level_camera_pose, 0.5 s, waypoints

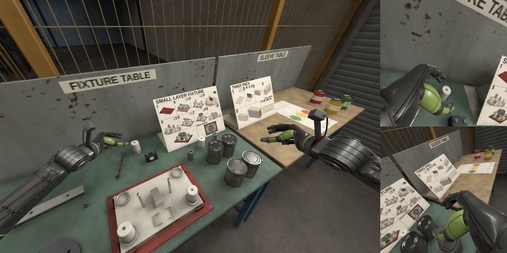R 303 343 410, -60 57 56, 68 -1 74, 60, tips 15 9 124, 24 85 125, 6 84 125, -10 40 66, -21 39 60. L -311 423 471, 58 55 59, 72 -1 -70, 62, tips 14 -8 125, 24 -85 126, 6 -85 126, -10 -40 66, -21 -39 59. Base. Camera 583, 0 60 80, 100 0 0
R576586353440557556568499574060t500500500i500500500m500500500r500500500l500500500 L422606368558555559572499430062t500500500i500500500m500500500r500500500l500500500 B500500500

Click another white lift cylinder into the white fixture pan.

R576586352440557556568499574061m500501500 L420621381555554564576500435063t500500499i500499500m500499500
